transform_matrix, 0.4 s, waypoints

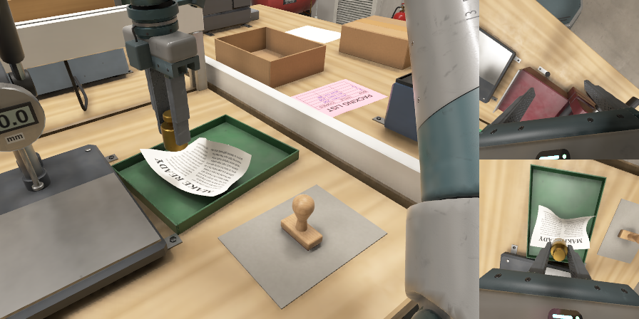R 422 -618 107, -1 -1 -100, -79 61 0, 40. L 678 -79 245, 0 0 -100, 0 100 0, 128. Camera 213 -121 409, 16 -81 -57, -98 -17 -3
right matrix: -0.610 -0.792 -0.007 0.422 -0.792 0.610 -0.005 -0.618 0.008 0.002 -1.000 0.107; gripper: 0.040
left matrix: -1.000 -0.001 -0.003 0.678 -0.001 1.000 0.003 -0.079 0.003 0.003 -1.000 0.245; gripper: 0.128

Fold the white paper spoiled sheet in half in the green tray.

right matrix: -0.610 -0.792 -0.004 0.444 -0.792 0.610 0.000 -0.581 0.002 0.003 -1.000 0.058; gripper: 0.025
